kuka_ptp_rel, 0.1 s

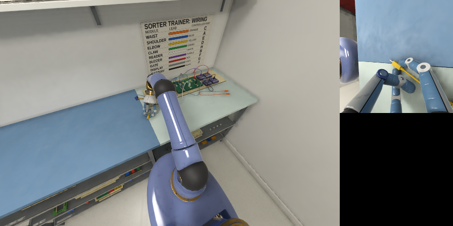R joints 5 58 -2 63 22 95 27, 532 37 17, -50 41 -76, 59 -49 -65, 23, tips 0 28 102, 14 7 146, -14 6 146. Torso joints 454. Base. Camera 8 117 654, 58 -28 -77, -44 -90 0

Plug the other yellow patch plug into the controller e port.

PTP_REL {A1 0.04, A2 0.13, A3 -0.01, A4 -0.17, A5 -0.01, A6 0.06, A7 -0.02}
GRIP(15.7)
SET_index({index_x -16.9, index_y -14.6, index_z -8.8})
SET_middle({middle_x 17.4, middle_y -13.8, middle_z -10.6})
